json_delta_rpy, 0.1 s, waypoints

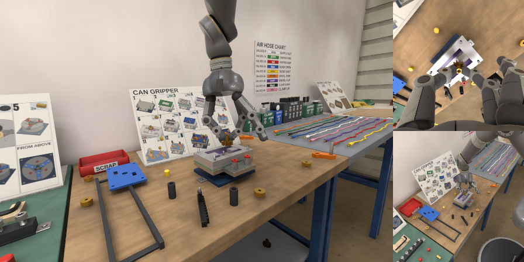R 546 17 118, -3 -5 -100, -71 -71 6, 7, tips 0 -15 176, 30 94 176, 0 15 178, -30 97 176. Base. Camera 153 340 241, 85 -48 -22, -50 -86 -6

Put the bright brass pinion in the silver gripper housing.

{"arm": {"position": {"x": 0.1, "y": 12.1, "z": -9.8}, "rotation": {"roll": 0.2, "pitch": 0.1, "yaw": -0.5}, "grip": 0.00, "thumb": {"thumb_x": 0.0, "thumb_y": 13.2, "thumb_z": -5.9}, "index": {"index_x": 0.0, "index_y": -0.2, "index_z": 0.1}, "middle": {"middle_x": 0.0, "middle_y": -21.4, "middle_z": -10.0}, "ring": {"ring_x": 0.0, "ring_y": 0.2, "ring_z": -0.1}}}
